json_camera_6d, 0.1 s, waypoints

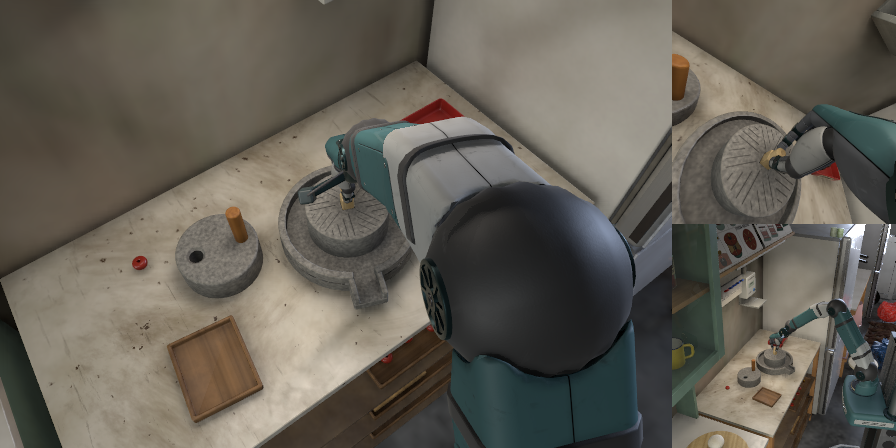R 15 -55 837, 6 56 83, -24 -80 55, 3, tips 15 34 125, 15 61 125, 7 44 63. Base. Camera 789, -5 -56 -83
{"arm": {"position": [0.015, -0.055, 0.837], "rotation": [-0.970, 0.230, -0.081, -0.236, -0.799, 0.553], "gripper": 0.003, "thumb": [0.015, 0.034, 0.125], "index": [0.015, 0.061, 0.125], "middle": [0.007, 0.044, 0.063]}, "base": [0.000, 0.000, 0.000]}

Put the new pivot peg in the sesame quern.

{"arm": {"position": [0.014, -0.054, 0.839], "rotation": [-0.970, 0.230, -0.081, -0.235, -0.800, 0.552], "gripper": 0.000, "thumb": [0.017, 0.051, 0.119], "index": [0.018, 0.044, 0.120], "middle": [0.007, 0.044, 0.063]}, "base": [0.000, 0.000, 0.000]}
